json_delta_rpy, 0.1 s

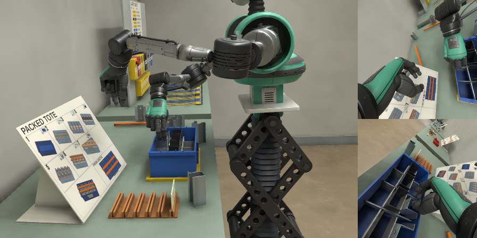R 366 141 105, -1 2 -100, 3 100 2, 12, tips 15 33 124, 23 60 125, 6 59 125, -10 41 62, -21 39 57. L 484 265 264, 1 0 -100, -51 86 -1, 24, tips 15 -27 124, 24 -67 125, 6 -66 125, -10 -40 66, -22 -39 59. Base. Camera 215 1448 507, 7 -97 -25, -100 -6 -4

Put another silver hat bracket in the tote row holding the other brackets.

{"right": {"position": {"x": -0.5, "y": -0.7, "z": 12.4}, "grip": 0.13, "ring": {"ring_x": 0.1, "ring_y": -0.4, "ring_z": 2.7}, "little": {"little_x": 0.5, "little_y": -0.8, "little_z": 1.1}}}
